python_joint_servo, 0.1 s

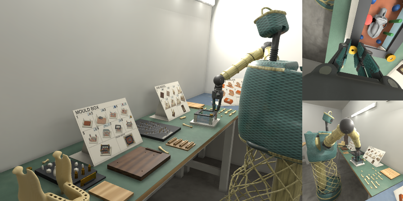R joints 144 56 20 134 -82 -57 -44, 518 -321 970, -1 0 -100, 98 21 -1, 20. Torso joints 687. Base. Camera -396 1608 1487, 62 -75 -22, -76 -65 4
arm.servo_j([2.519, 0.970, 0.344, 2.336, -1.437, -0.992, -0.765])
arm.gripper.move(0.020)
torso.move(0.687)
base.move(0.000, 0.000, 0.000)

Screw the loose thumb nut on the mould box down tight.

arm.servo_j([2.529, 0.948, 0.329, 2.339, -1.435, -0.973, -0.314])
arm.gripper.move(0.000)
